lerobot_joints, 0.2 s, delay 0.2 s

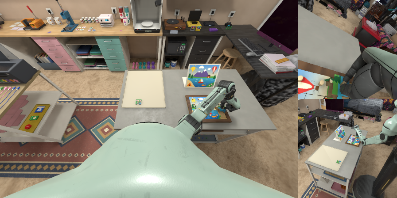R joints 49 40 68 -33 -88 57, 466 -608 69, -1 -1 -100, -35 -94 1, 0, tips 20 42 148, 22 67 150, 8 54 76, -14 51 67. Torso joints 606. Base. Head 0 57. Camera 99 -19 774, 54 1 -84, 0 -100 -1
{"j1.pos": 48.7, "j2.pos": 40.0, "j3.pos": 67.8, "j4.pos": -33.0, "j5.pos": -87.9, "j6.pos": 56.8, "grip.pos": 0, "thumb_x.pos": 20.4, "thumb_y.pos": 42.2, "thumb_z.pos": 148.2, "index_x.pos": 21.7, "index_y.pos": 67.3, "index_z.pos": 150.3, "middle_x.pos": 8.0, "middle_y.pos": 54.5, "middle_z.pos": 75.8, "ring_x.pos": -13.5, "ring_y.pos": 51.3, "ring_z.pos": 66.9, "t1.pos": 606.2, "forward.pos": 0.0, "left.pos": 0.0, "turn_left.pos": 0.0, "pan.pos": 0.0, "tilt.pos": 57.3}

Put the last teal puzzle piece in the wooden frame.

{"j1.pos": 48.7, "j2.pos": 39.8, "j3.pos": 66.2, "j4.pos": -33.0, "j5.pos": -86.7, "j6.pos": 58.2, "grip.pos": 0, "thumb_x.pos": 22.5, "thumb_y.pos": 53.3, "thumb_z.pos": 145.1, "index_x.pos": 23.3, "index_y.pos": 56.3, "index_z.pos": 146.7, "middle_x.pos": 8.0, "middle_y.pos": 54.0, "middle_z.pos": 76.0, "ring_x.pos": -13.5, "ring_y.pos": 51.3, "ring_z.pos": 66.8, "t1.pos": 606.2, "forward.pos": -0.1, "left.pos": 0.1, "turn_left.pos": 0.0, "pan.pos": -0.1, "tilt.pos": 57.3}
